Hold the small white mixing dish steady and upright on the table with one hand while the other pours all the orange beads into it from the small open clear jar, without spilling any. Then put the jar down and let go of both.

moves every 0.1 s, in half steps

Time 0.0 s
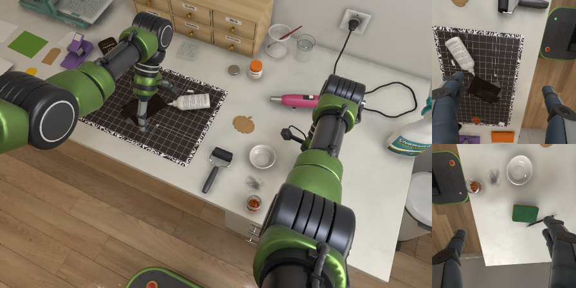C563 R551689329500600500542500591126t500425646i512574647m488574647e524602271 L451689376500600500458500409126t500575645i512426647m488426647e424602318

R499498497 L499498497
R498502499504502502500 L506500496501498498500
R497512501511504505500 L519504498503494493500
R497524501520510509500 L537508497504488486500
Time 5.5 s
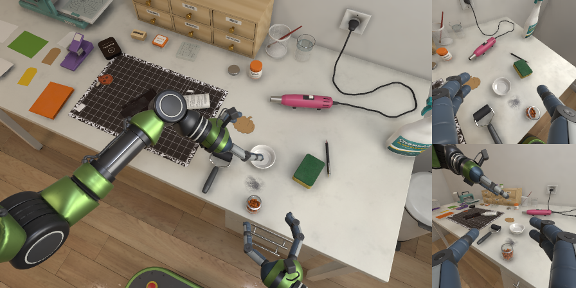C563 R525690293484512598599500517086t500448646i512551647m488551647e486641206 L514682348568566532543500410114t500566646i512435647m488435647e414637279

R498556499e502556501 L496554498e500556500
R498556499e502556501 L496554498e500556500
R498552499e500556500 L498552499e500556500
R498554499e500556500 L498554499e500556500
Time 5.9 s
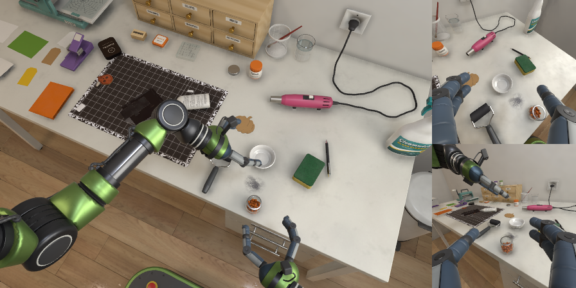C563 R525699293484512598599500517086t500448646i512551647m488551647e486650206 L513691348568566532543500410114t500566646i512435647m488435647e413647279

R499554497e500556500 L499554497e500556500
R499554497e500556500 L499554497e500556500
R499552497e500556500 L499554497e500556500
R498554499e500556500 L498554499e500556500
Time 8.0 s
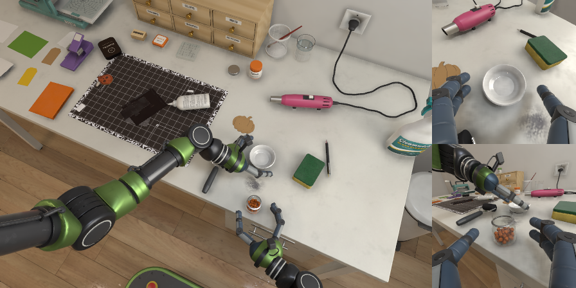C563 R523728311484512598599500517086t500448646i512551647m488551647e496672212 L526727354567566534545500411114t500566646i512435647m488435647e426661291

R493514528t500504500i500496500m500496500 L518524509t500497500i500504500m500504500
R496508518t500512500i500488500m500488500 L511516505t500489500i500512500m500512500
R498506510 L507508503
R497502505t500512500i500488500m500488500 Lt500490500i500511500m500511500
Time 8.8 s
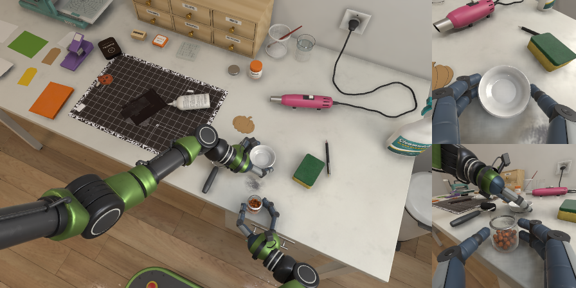C563 R522730315484512598599500517044t500469646i512530647m488531647e499672215 L529731356567566534545500411075t500548646i512454647m488457647e431657295

Rt500503499i500499499m500498499 Lt500502500i500499500m500505500
Rt500506497i500498498m500495498 Lt500498500i500503500m500502500
Rt500510496i500496498m500493497 Lt500496499i500509500m500506499
Lt500489499i500510500m500508499
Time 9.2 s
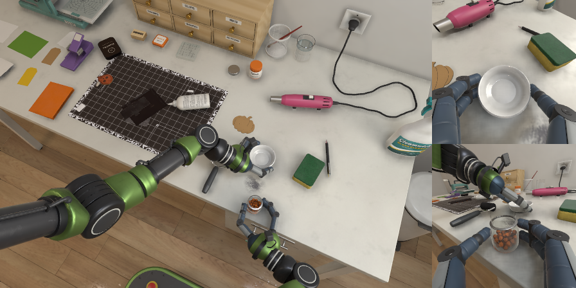C563 R522730315483512598599500517043t500470645i512529646m488531647e499672215 L529731356567566534545500411074t500548646i512454647m488458647e431657295

Rt500510498i500493499m500490498 Li500508500
Lt500488499i500509499m500508499
hold
hold
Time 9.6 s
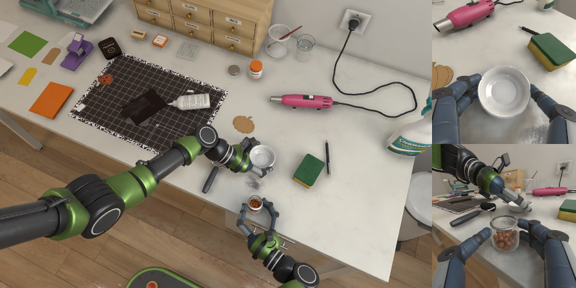C563 R522730315483512598599500517042t500471645i512529646m488531647e499672215 L529731356567566534545500411072t500546645i512455646m488459646e431657295

hold
R498486499 L498498499
R500470500501498498500 L498500499
R504446506504492495500
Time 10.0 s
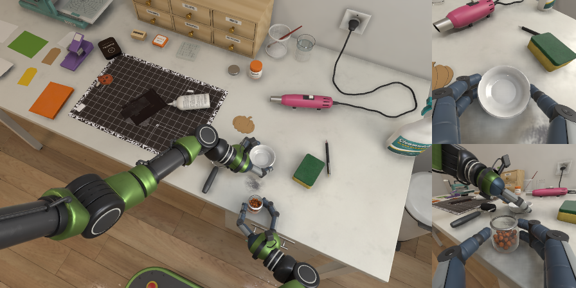C563 R522729315483512598599500517042t500471645i512529646m488531647e499672214 L529731356567566534545500411072t500546645i512455646m488459646e431657295

R507430512507486490500
R513422524511480481500
R517424534514478471500
R521432545517476464500
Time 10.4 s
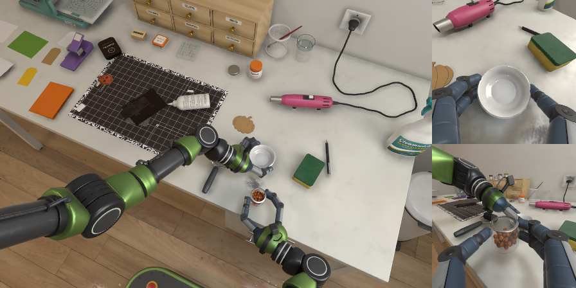C563 R524718318475509596596490525042t500471645i512529646m488530646e499672215 L529731356567566534545500411072t500546645i512455646m488459646e431657296

R522440552518476462500
R526452558517476459500
R527460564515478458500
R530470567514478456500
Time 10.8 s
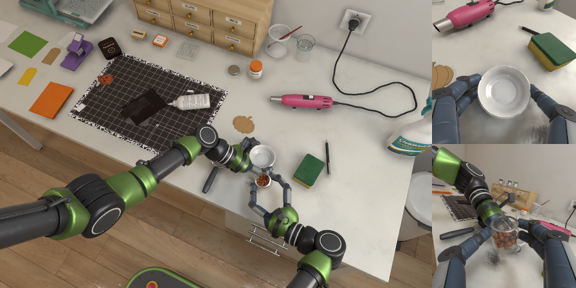C563 R528709327465507593587467536042t500471645i512529646m488530646e507671222 L529731356567566534545500411072t500546645i512455646m488459646e431657295

R530478567513480458500
R531486570514480456500
R531492570512482457500
R533498571511482454500
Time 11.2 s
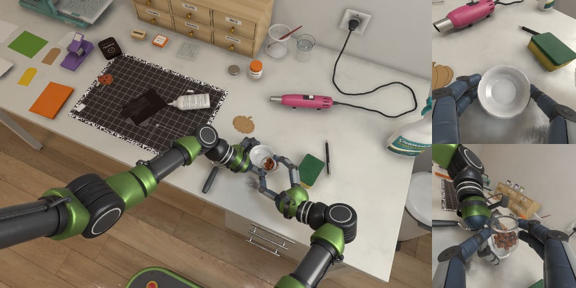C563 R533707339456509589572445541042t500471645i512529646m488530646e515667233 L529731356567566534545500411072t500546645i512455646m488459646e431657295

R533504571509484453500
R532510568509486453500
R529516565509486453500
R526520561509488453500
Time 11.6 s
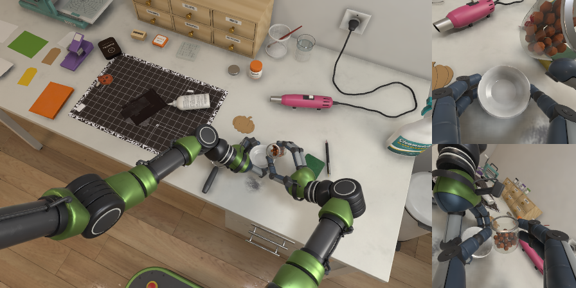C563 R538709350451516586552426543042t500471645i512529646m488530646e522662244 L529732356567566534545500411072t500546645i512455646m488459646e431657295

R526524558507488452500
R522526552506490454500
R518528546504492458500
R514524535503494466500
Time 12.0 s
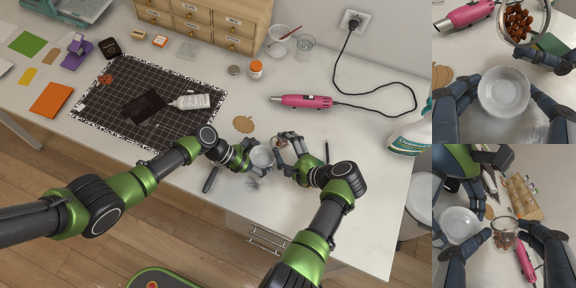C563 R542713359451525584529414542042t500471645i512529646m488530646e526657253 L529732356567566534545500411072t500546645i512455646m488459646e431657295

R510520527504496473500
R507512514501498483500
hold
hold
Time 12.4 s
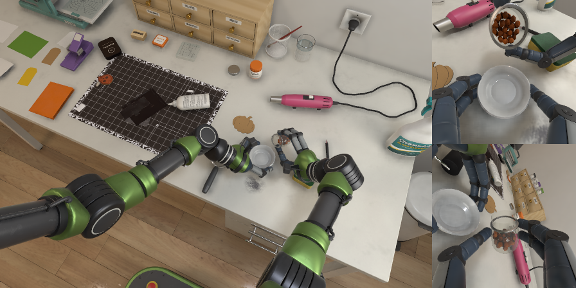C563 R544716362453529583518411542042t500471645i512529646m488530646e527655256 L529732356567566534545500411072t500546645i512455646m488459646e431657295

hold
hold
hold
hold
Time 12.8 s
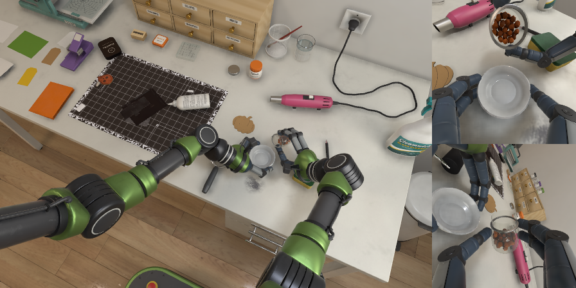C563 R544717362453530583518411542042t500471645i512529646m488530646e527655256 L529732356567566534545500411072t500546645i512455646m488459646e431657295

R496498500504500491500
R494500499509498482500
R490502502513490473500
R488506503513482468500
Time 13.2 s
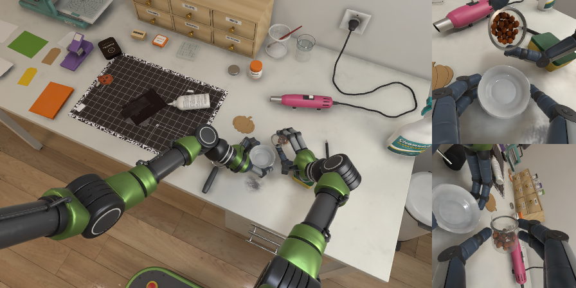C563 R543717363454531583510409539042t500471645i512529646m488530646e525656254 L529732356567566534545500411072t500546645i512455646m488459646e431657295

R488506507513476464500
R487506509513474462500
R485506508514474460500
R484506506516474461500
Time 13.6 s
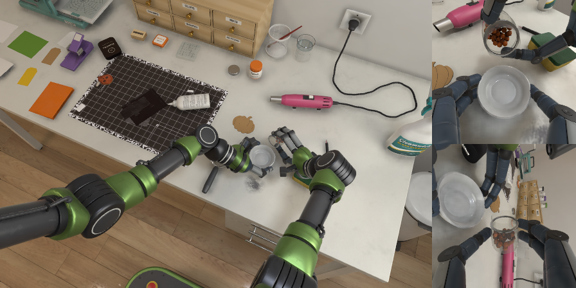C563 R541718364449534579486406532042t500471645i512529646m488530646e523656255 L529732356567566534545500411072t500546645i512455646m488459646e431657295

R483506503518476462500
R484506501520476463500
R485504499522476464500
R485504499523478465500
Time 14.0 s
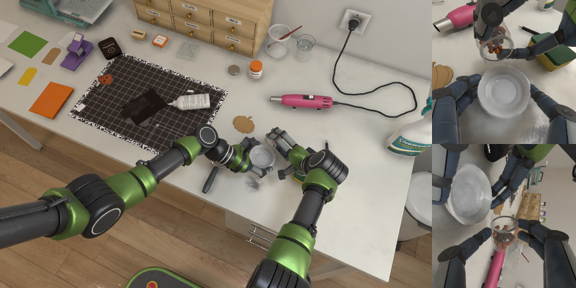C563 R539720365446537575463409519042t500471645i512529646m488530646e521658254 L529732356567566534545500411072t500546645i512455646m488459646e431657295

R486502498524480467500
R486502498524484474500
R488498497522486477500
R491498496518488480500
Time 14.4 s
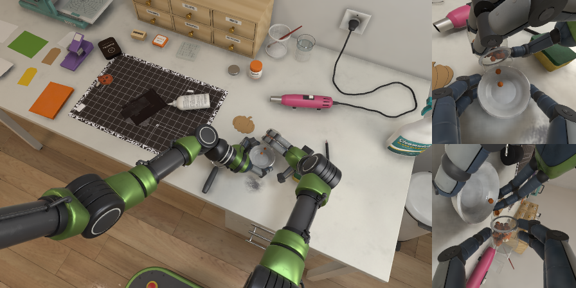C563 R537720365444537574448415502042t500471645i512529646m488530646e518660251 L529732356567566534545500411072t500546645i512455646m488459646e431657295

R491498496517490484500
R491496496517490484500
R491496496516490485500
R492496494516492485500
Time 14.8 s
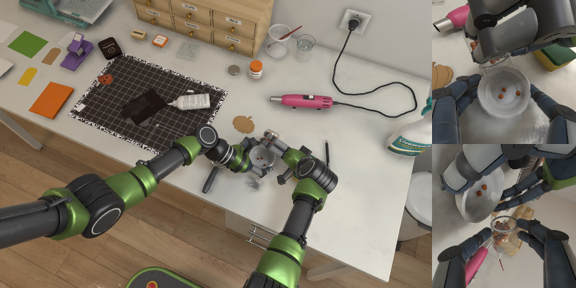C563 R536720364443535574440421491042t500471645i512529646m488530646e516662248 L529732356567566534545500411072t500546645i512455646m488459646e431657295

R492496494518492486500
R492496494518492486500
R492496494518492486500
R492496494518492486500
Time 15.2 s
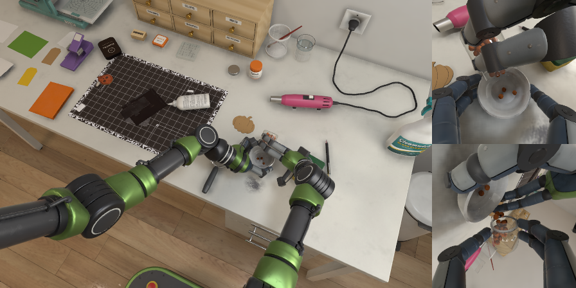C563 R535720363442533575435427481042t500471645i512529646m488530646e515663246 L529732356567566534545500411072t500546645i512455646m488459646e431657295

R492496494519492487500
R493496492519492487500
R493496492519492489500
R494496493519492489500
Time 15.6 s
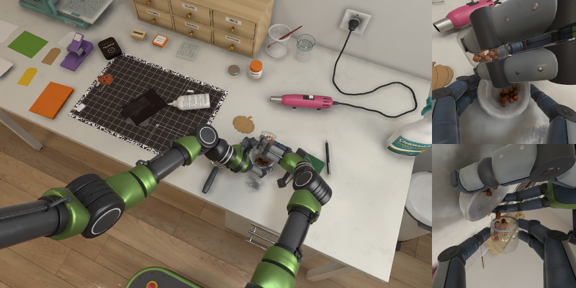C563 R534719362441529575431434471042t500471645i512529646m488530646e514665243 L529732356567566534545500411072t500546645i512455646m488459646e431657295

R494496493519494489500
R493496492519494487500
R492496489521494488500
R492494489521494488500
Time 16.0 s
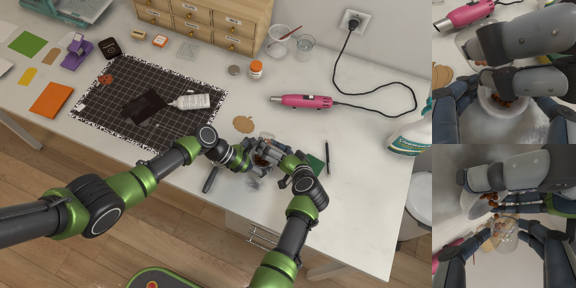C563 R533719361440525576428442462042t500471645i512529646m488530646e513665241 L529732356567566534545500411072t500546645i512455646m488459646e431657295

R494496489523494489500
R494494489523494489500
R494496489522494491500
R495496491519494493500
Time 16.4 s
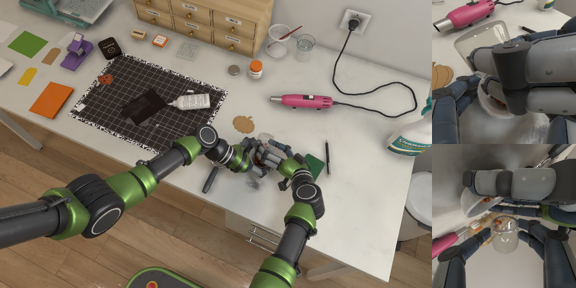C563 R532718360438520576426452452042t500471645i512529646m488530646e513666239 L529732356567566534545500411072t500546645i512455646m488459646e431657295

R496496494
hold
hold
hold
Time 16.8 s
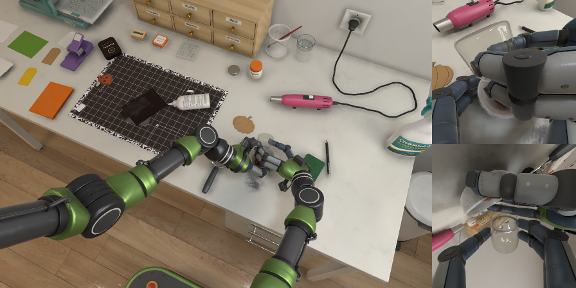C563 R532718359437517576426456449042t500471645i512529646m488530646e513666239 L529732356567566534545500411072t500546645i512455646m488459646e431657295

hold
hold
hold
hold
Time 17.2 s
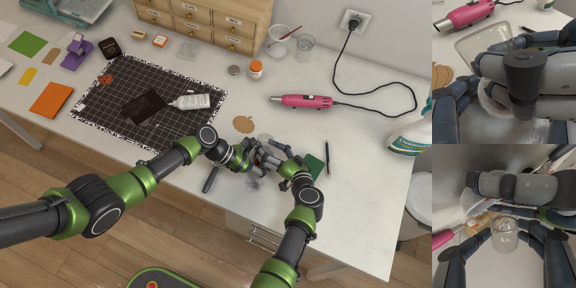C563 R532718359437517576426456449042t500471645i512529646m488530646e513666239 L529732356567566534545500411072t500546645i512455646m488459646e431657295

R504488486499502506500
R512478475496502514500
R521466461492504527500
R524460454487506536500
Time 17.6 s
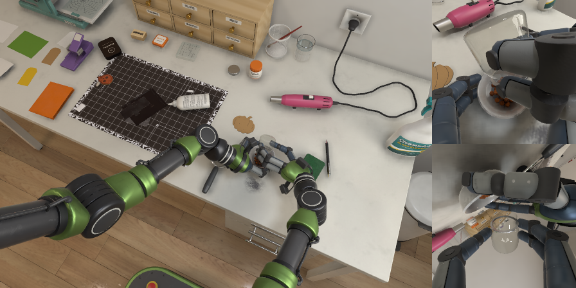C563 R533715356437514576429450450042t500471645i512529646m488530646e512667237 L529732356567566534545500411072t500546645i512455646m488459646e431657295

R520460452484506543500
R516464452481508544500
R512468455480508543500
R509474458480508543500
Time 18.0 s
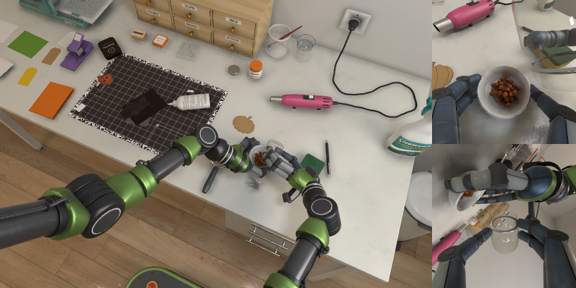C563 R536709349438507578441430459042t500471645i512529646m488530646e511669231 L529732356567566534545500411072t500546645i512455646m488459646e431657295

R505476461481508544500
R503482461481508544500
R502486463481510544500
R502488463481510544500
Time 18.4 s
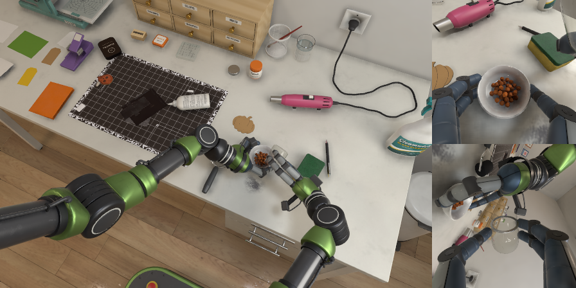C563 R538706343441500581459414470042t500471645i512529646m488530646e509670227 L529732356567566534545500411072t500546645i512455646m488459646e431657295

R499492464481510544500
R497496463481510544500
R497500463481510544500
R496504463481510544500
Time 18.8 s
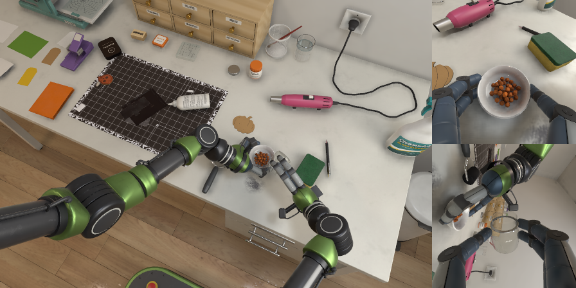C563 R538705337447495585480404482042t500471645i512529646m488530646e507670224 L529732356567566534545500411072t500546645i512455646m488459646e431657295

R494506462481510544500
R493510463480510543500
R490514464480510543500
R490516464480510543500
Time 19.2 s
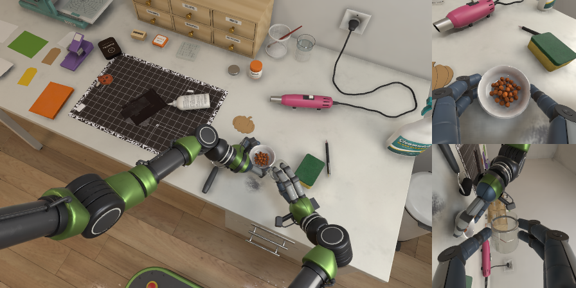C563 R537707331454492588504400494042t500471645i512529646m488530646e505671221 L529732356567566534545500411072t500546645i512455646m488459646e431657295

R489518466481510544500
R489520468481510544500
R488522470480508543500
R487522472480508543500
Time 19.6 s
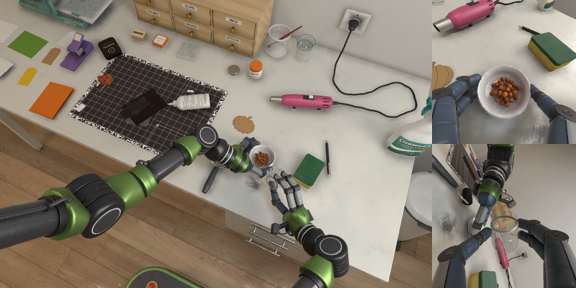C563 R536710326461492592528404503042t500471645i512529646m488530646e503671218 L529732356567566534545500411072t500546645i512455646m488459646e431657295

R486522473480508543500
R485522475480510543500
R483522479480510543500
R483522481480510543500
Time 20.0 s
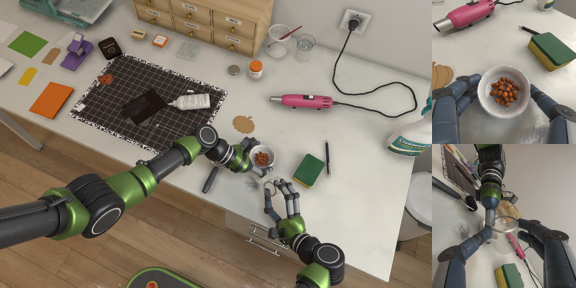C563 R534714322468494595551415512042t500471645i512529646m488530646e502672216 L529732356567566534545500411072t500546645i512455646m488459646e431657295

R484522483480508543500
R484520483480508542500
R483520485480510542500
R482520487480510543500
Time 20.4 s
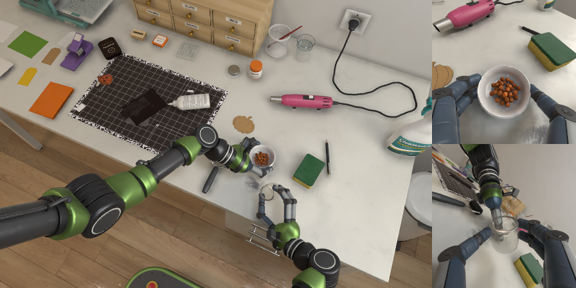C563 R532718320474498597571431518042t500471645i512529646m488530646e500672215 L529732356567566534545500411072t500546645i512455646m488459646e431657295

R481520489480510543500
R482518491480510543500
R481520493480510543500
R480520495480510543500
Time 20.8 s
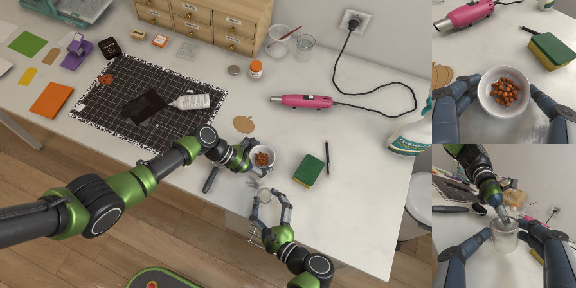C563 R529721319480504598586453520041t500471645i512529646m488530646e499672214 L529732356567566534545500411072t500546645i512455646m488459646e431657295

R480520495480508543500
R480522495480508542500
R482522496482508538500
R484520497485508533500
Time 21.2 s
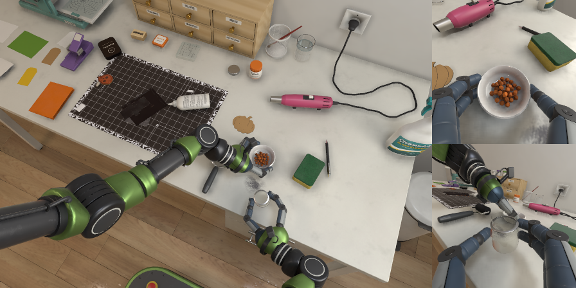C563 R526725318483510598595477519041t500471645i512529646m488530646e499672214 L529732356567566534545500411072t500546645i512455646m488459646e431657295

R487520499487506527500
R489518499491504520500
R492518498493502514500
R494514499496502509500
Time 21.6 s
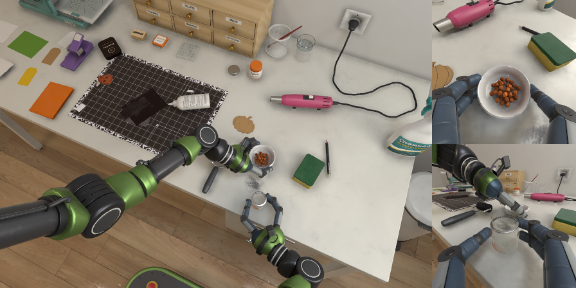C563 R525729318484514598598491517041t500471645i512529646m488530646e500672215 L529732356567566534545500411072t500546645i512455646m488459646e431657295

R496512498
R498508499
hold
hold
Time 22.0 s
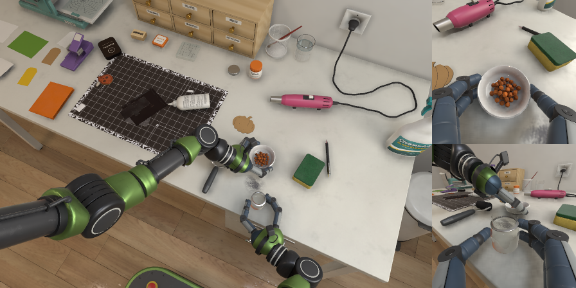C563 R525730318484515598598493517042t500471645i512529647m488530646e500672216 L529731356567566534545500411072t500546645i512455646m488459646e431657295

hold
Rt500507499i500494499m500494499 Lt500492500i500507500m500506500
R497500496t500502500i500498500m500498500 Lt500497500i500502500m500502500
R498500495t500499500i500501500m500501500 L497496496t500501500i500499500m500499500
Rt500498500i500502500m500502500 Lt500502500i500498500m500498500
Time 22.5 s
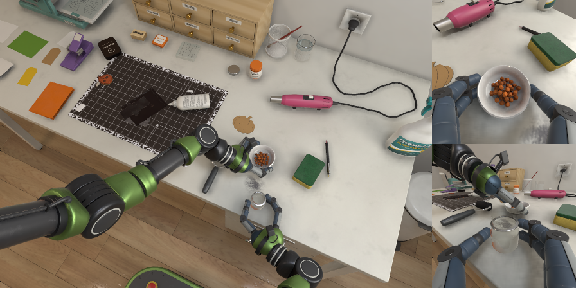C563 R525730318484515598598493517044t500470645i512530647m488531647e500672216 L529731356567566534545500411075t500547645i512453646m488457646e431657295

R498500495t500497500i500503500m500503500 L497494496t500503500i500497500m500497500
R498496495t500496500i500504500m500504500 L496492498t500504500i500496500m500496500
R499492488t500488500i500512500m500511500 L493488497t500512500i500489500m500486500
R500486480t500481500i500519500m500518500 L486482493t500515500i500486500m500482500
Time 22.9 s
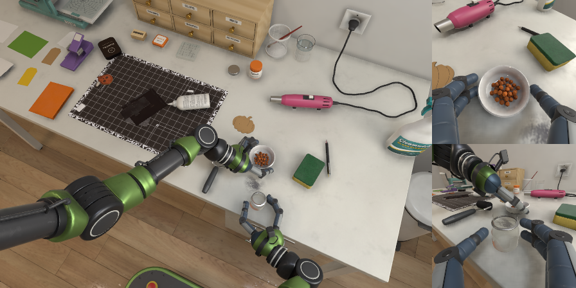C563 R525730317484515598598493517058t500462645i512537647m488538647e500672215 L529731355567566534545500411090t500555645i512446646m488449647e430658294

R504472458t500483500 L470462484t500512500
R510456436500500500500 L453442473t500506500
R512442413 L436420463i500498500
R514434400 L427408459
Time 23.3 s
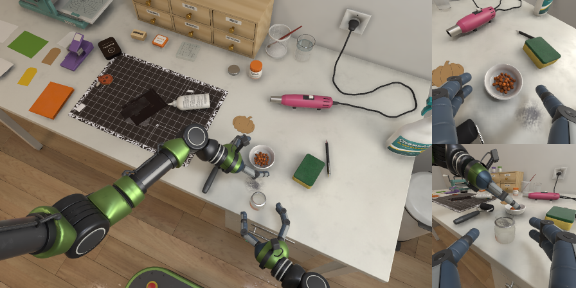C563 R526723306484515598598493517085t500449645i512550647m488551647e494672209 L522721351567566534545500411109t500564645i512438646m488438647e422664287

R514434400 L426408461
R511440410 L434418467
R507458439 L453444478
R505478467
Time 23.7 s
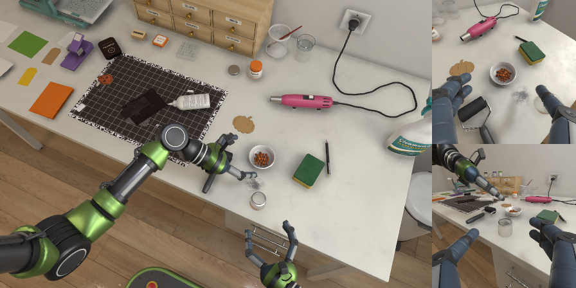C563 R528714293484515598598493517086t500448645i512551647m488551647e484671205 L512709346567566534545500411109t500564645i512438646m488438646e412669277

hold
hold
hold
hold
R496498498
